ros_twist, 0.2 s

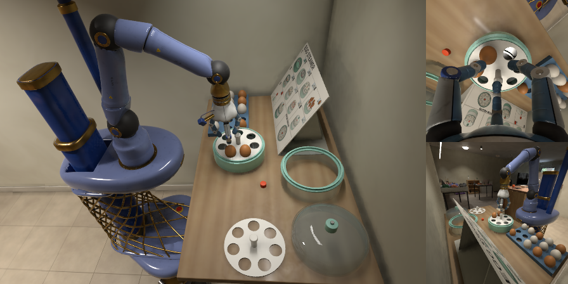R 437 20 139, 2 1 -100, -26 97 0, 45, tips 0 -30 147, 26 15 147, -27 15 147. Base. Camera 582 -702 780, -20 71 -67, 98 15 -13

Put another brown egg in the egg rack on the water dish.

twist: {linear: {x: -0.057, y: 0.175, z: -0.003}, angular: {x: -0.01, y: -0.02, z: 0.19}}
gripper: {position: 0.045}
thumb: {thumb_x: 0.000, thumb_y: 0.000, thumb_z: 0.000}
index: {index_x: 0.000, index_y: 0.000, index_z: 0.000}
middle: {middle_x: 0.000, middle_y: 0.000, middle_z: 0.000}
cmd_vel: {linear: {x: 0.000, y: 0.000}, angular: {z: 0.00}}
